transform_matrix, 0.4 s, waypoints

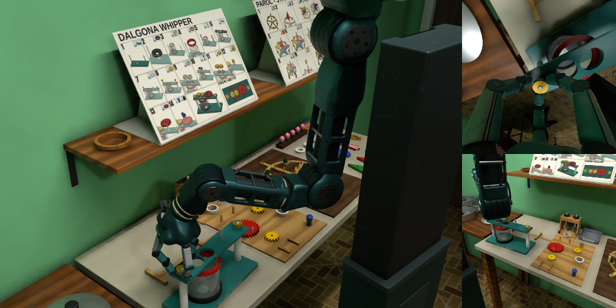R 240 310 942, 0 0 -100, -68 -73 0, 29, tips 0 -22 152, 20 11 153, -20 12 153. Base. Camera -524 797 1698, 68 -57 -45, -64 -77 0
matrix: 0.733 -0.681 -0.001 0.240 -0.681 -0.733 0.002 0.310 -0.002 -0.001 -1.000 0.942; gripper: 0.029; thumb: 0.000 -0.022 0.152; index: 0.020 0.011 0.153; middle: -0.020 0.012 0.153
base: 0.000 0.000 0.000

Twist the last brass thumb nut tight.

matrix: 0.730 -0.684 0.001 0.239 -0.684 -0.730 0.003 0.310 -0.002 -0.002 -1.000 0.942; gripper: 0.022; thumb: 0.000 -0.013 0.153; index: 0.019 0.011 0.152; middle: -0.019 0.012 0.152
base: 0.001 0.000 0.000
